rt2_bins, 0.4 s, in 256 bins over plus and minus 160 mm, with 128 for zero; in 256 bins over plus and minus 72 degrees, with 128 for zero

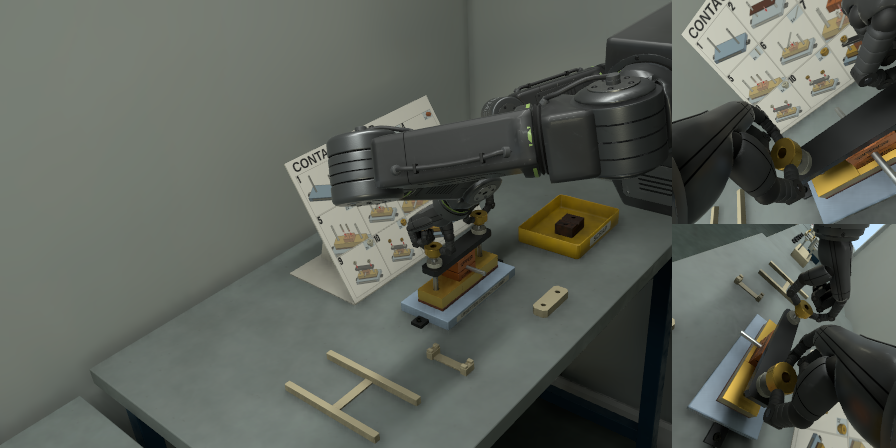R 460 -75 128, 0 -2 -100, 10 99 -2, 16, tips 14 19 91, 15 58 91, 5 38 52, -8 35 47, -18 35 43. L 461 66 127, -1 0 -100, -100 -7 1, 16, tips 14 -19 91, 15 -58 92, 5 -38 53, -9 -34 48, -18 -34 43. Base. Camera -260 971 832, 64 -60 -48, -72 -68 -11

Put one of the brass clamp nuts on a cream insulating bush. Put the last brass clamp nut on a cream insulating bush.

0 127 128 124 128 128 66 251 128 128 128 128 128 128 128 128 128 128 128 128 128 128 128 128 128 125 128 128 66 252 128 128 128 128 128 128 128 128 128 128 128 128 128 128 128 128 128 128
